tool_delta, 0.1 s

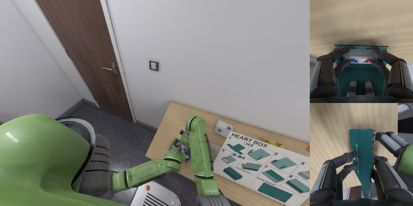R 191 686 257, -2 100 -2, -63 -3 -77, 0, tips 18 -16 143, 18 -3 144, -18 -2 143, -18 -18 144. L 170 745 232, 36 83 43, -77 1 64, 56, tips 19 36 146, 18 -36 147, -18 -36 147, -18 36 146. Base. Head 24 47. Camera 775, 0 73 68, 100 0 0

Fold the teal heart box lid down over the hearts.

R500505502497501500500t500521490i500466469m500468471r500538479 L506502509500503500501t500500500i500500500m500500501r500504502 B500500500
